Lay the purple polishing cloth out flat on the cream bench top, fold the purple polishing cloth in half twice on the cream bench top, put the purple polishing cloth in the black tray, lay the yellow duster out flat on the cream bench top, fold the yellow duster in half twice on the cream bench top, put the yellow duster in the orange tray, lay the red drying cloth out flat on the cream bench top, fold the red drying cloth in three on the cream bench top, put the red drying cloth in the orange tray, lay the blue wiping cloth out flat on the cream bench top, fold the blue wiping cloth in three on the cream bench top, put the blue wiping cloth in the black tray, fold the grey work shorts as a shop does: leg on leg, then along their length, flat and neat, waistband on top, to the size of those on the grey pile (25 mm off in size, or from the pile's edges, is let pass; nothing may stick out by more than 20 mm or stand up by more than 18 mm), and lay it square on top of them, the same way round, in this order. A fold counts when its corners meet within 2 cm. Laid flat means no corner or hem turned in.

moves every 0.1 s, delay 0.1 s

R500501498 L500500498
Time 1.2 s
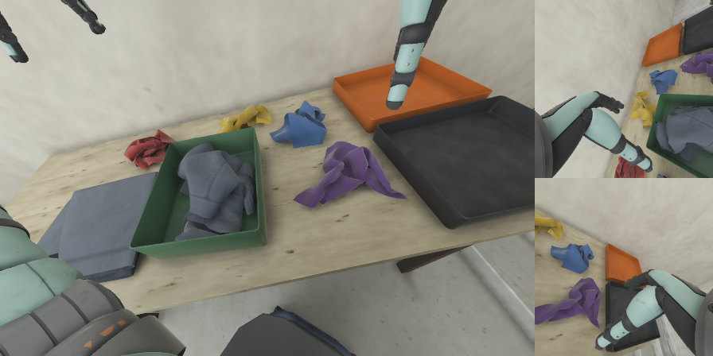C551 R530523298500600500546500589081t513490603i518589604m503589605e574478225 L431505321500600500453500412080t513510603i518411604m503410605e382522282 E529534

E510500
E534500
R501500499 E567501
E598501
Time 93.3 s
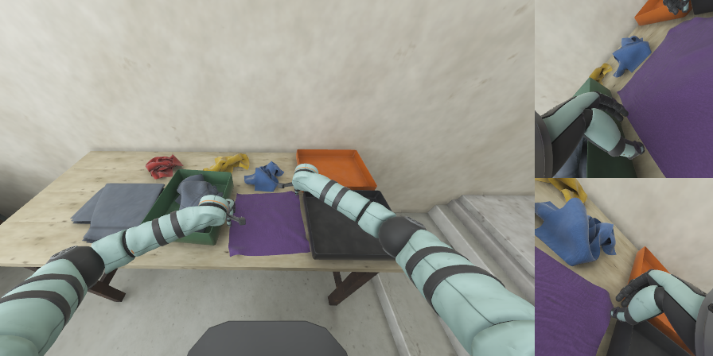C544 R531643376501600500515500599011t513527605i518551605m503551605e574591296 L466642344500600500500500400046t513491604i518433605m504432605e402596280 E500540

R502481471500496500500 L504481488t500496500i500502500m500502500
R502480467500495500500e527500490 L504481486t500500501i500497500m500499500e496493502
R501480467499494500500 L503481486t500499500
R501480467499494500500 L503481487
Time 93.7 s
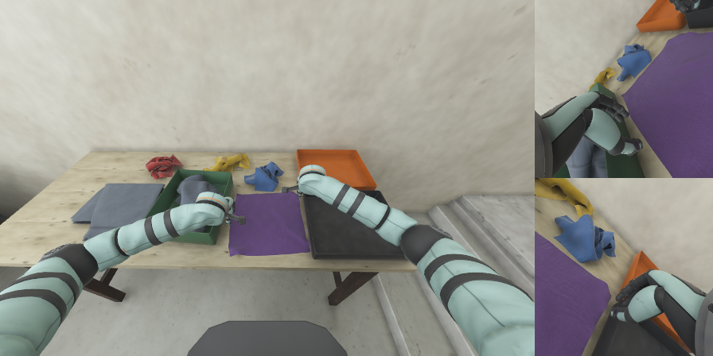C544 R532634364500600501508499600011t513527605i518551605m503551605e585592292 L467634339500600500500500400041t513488605i518434605m504434605e401594281 E500540

R501480468499495500500 L503481488
R501482468499495500500 L503480488
R501483467499495500500 L502481486
R501488464 L501487482
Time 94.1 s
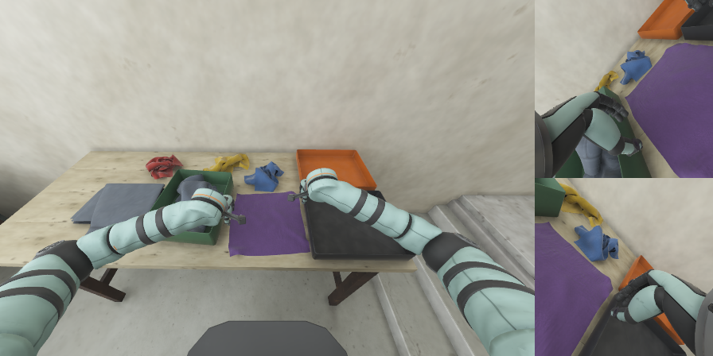C544 R532625350500600501500499600011t513527605i518551605m503551605e594592287 L468625334500600500500500400042t513488604i518433605m504433605e399592282 E500540

R500493462 L500493479
R500496462 L500496478
R500496462 L501496477
R500496462e509500492 L501496477
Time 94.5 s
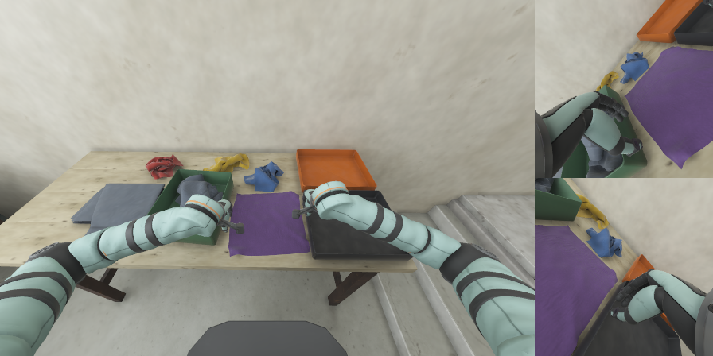C544 R533621334500600501499499600011t513527605i518551605m503551605e600593282 L469621325500600500500500400042t513488604i518433605m504433605e398592280 E500540

R500497461 L500497477
R501497462 L500497476
R501497464 L500496477
R500498470 L500496482
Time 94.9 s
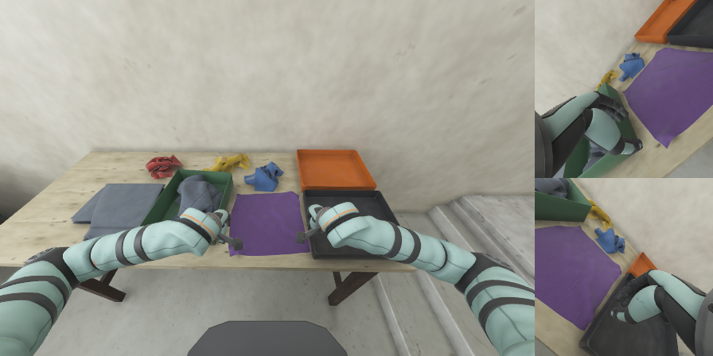C544 R533619318500600501499499600011t513527605i518551605m503551605e604594277 L469619314500600500500500400042t513488604i518433605m504433605e397593279 E500540

R500499478 L500498487
R500500489
L500502498
L500502499
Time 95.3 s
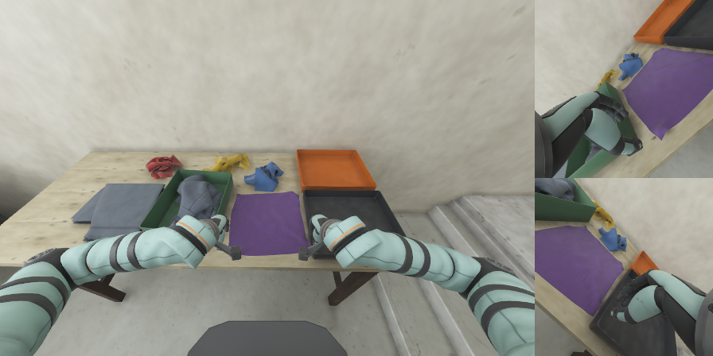C544 R533618310500600500499500600011t513527605i518551605m503551605e604595276 L469618310499600500500500400042t513488604i518433605m504433605e397593278 E500540

R500502499
hold
hold
R500502499
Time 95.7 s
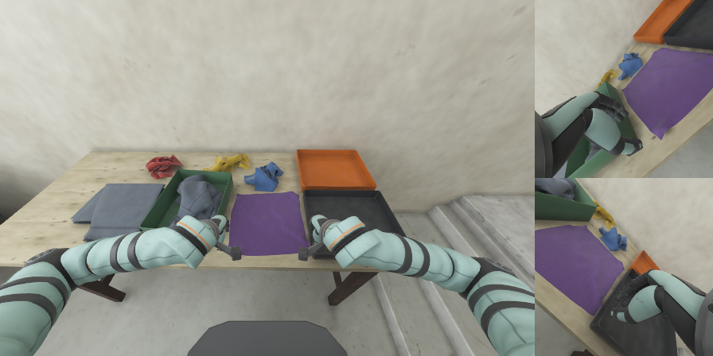C544 R533618310500600500499500600011t513527605i518551605m503551605e604595276 L469618310499600499500499400042t513488604i518433605m504433605e397593278 E500540

R499502498 L500502499
hold
R500502499
hold
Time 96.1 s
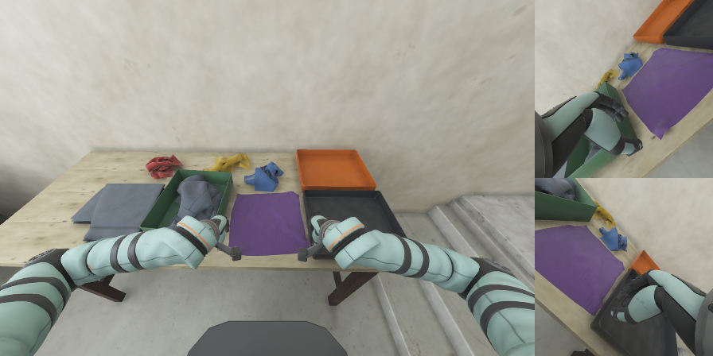C544 R533618310500600500499500600011t513527605i518551605m503551605e604596275 L469618310499600499500499400042t513488604i518433605m504433605e397593278 E500540

hold
R500502507500498500500t500495499i500505500m500505500
R500504516500495500500t500489499i500511500m500511500
R499505526500493500500t500488500i500512500m500512500
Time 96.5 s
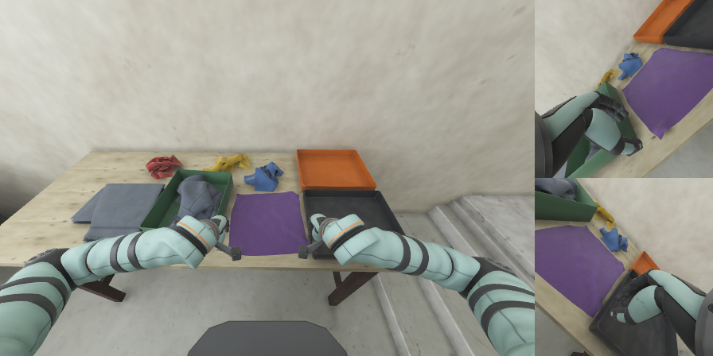C544 R533619312501600499496501600016t513525605i518554605m503554605e604595276 L469618310499600499500499400042t513488604i518433605m504433605e397593278 E500540

R499506534500491500500
R499507536501490501500t500496500
R498506535501490501500
R499505535501490500500
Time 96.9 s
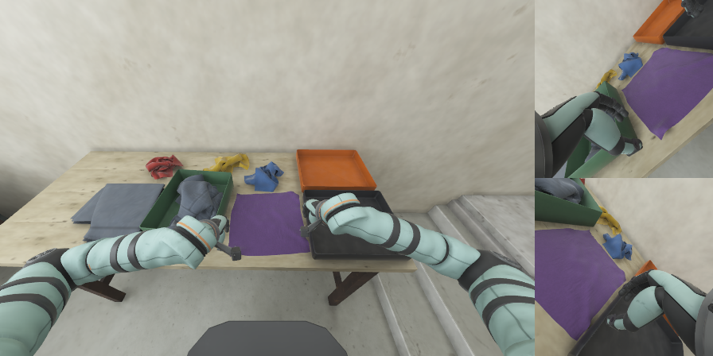C544 R532621327501600499483501599036t513515605i518564605m503564605e605592278 L469618310499600499500499400042t513488604i518433605m504433605e397593278 E500540

R500505536501490500500
R499505537501490501500
R499506536500491501500
R500511534500491501500
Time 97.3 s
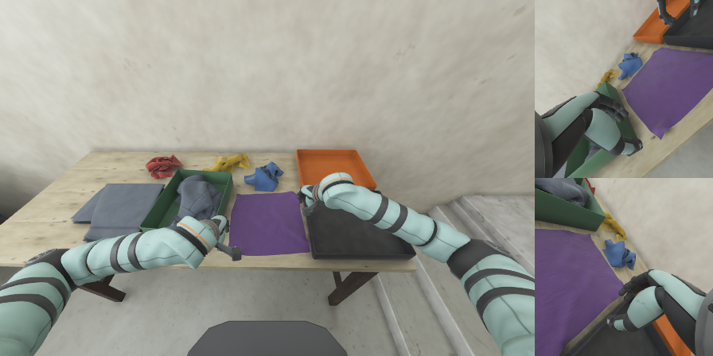C544 R532623344501600499468501595037t513515604i518564605m503564605e602589282 L469618310499600499500499400042t513488604i518433605m504433605e397593278 E500540

R501516533501490501500
R503518533501490500500
R503518533501490500500
R503519531501490500500
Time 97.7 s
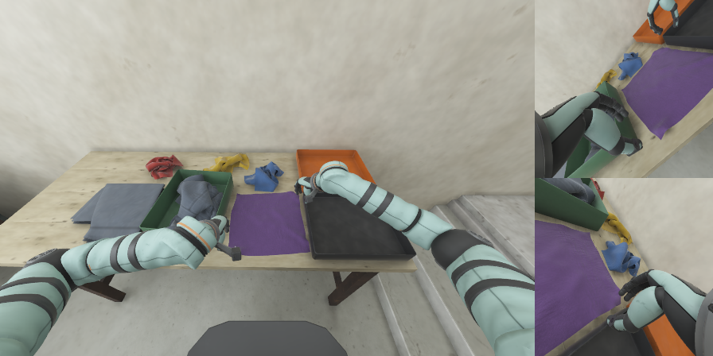C544 R533630359501600499454502589037t513515604i518564605m503564605e597589287 L469618310499600499500499400042t513488604i518433605m504433605e397593278 E500540

R502518530501490500500
R502515524501492501500
R502511517501495501500
R501506509
